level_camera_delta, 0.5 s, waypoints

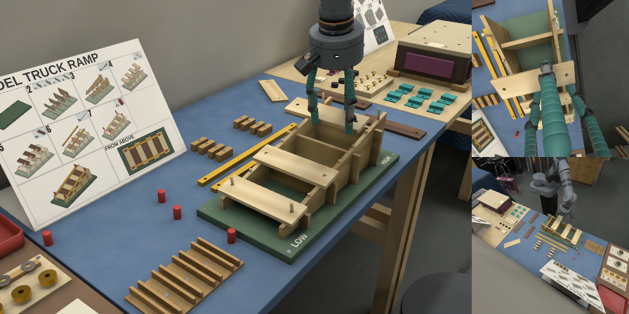R 213 424 903, 14 98 15, 98 -12 -17, 75. Base. Camera 572, 0 50 87, 100 0 0

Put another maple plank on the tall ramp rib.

R500541502500500501491 B500500500
